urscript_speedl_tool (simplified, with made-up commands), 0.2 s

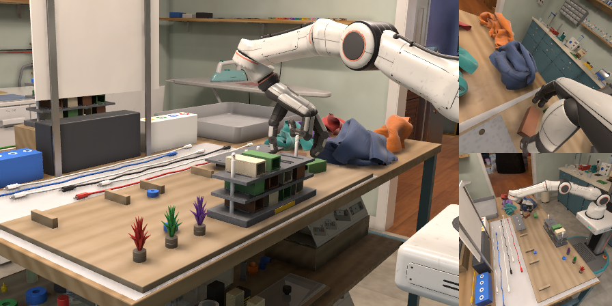R 194 327 1473, -1 100 0, 99 1 -13, 90, tips 21 11 177, 34 122 178, 9 122 178, -14 57 94, -31 56 84. Base. Camera 1233, 1 23 97, 100 -3 0

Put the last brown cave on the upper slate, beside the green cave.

speedl(in_tool([0.001, -0.002, 0.068, 0.00, 0.00, 0.00]), a=5)
rq_move(87)
set_thumb([0.000, 0.000, 0.000])
set_index([0.000, 0.000, 0.000])
set_middle([0.000, 0.000, 0.000])
set_ring([0.000, 0.000, 0.000])
set_little([0.000, 0.000, 0.000])
set_base([0.000, 0.000, 0.00])
